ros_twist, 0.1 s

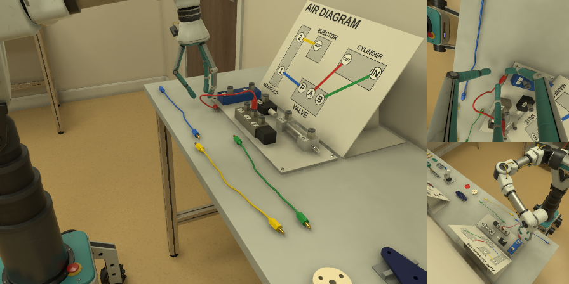R 537 21 49, 11 -12 -99, 98 -18 13, 40, tips 0 -26 199, 23 13 200, -23 13 199. Base. Camera 162 -897 494, 35 78 -52, 91 -41 0

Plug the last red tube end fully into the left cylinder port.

twist: {linear: {x: -0.004, y: 0.002, z: 0.070}, angular: {x: 0.00, y: 0.00, z: 0.00}}
gripper: {position: 0.039}
thumb: {thumb_x: 0.000, thumb_y: 0.000, thumb_z: 0.000}
index: {index_x: 0.000, index_y: 0.000, index_z: 0.000}
middle: {middle_x: 0.000, middle_y: 0.000, middle_z: 0.000}
cmd_vel: {linear: {x: 0.000, y: 0.000}, angular: {z: 0.00}}
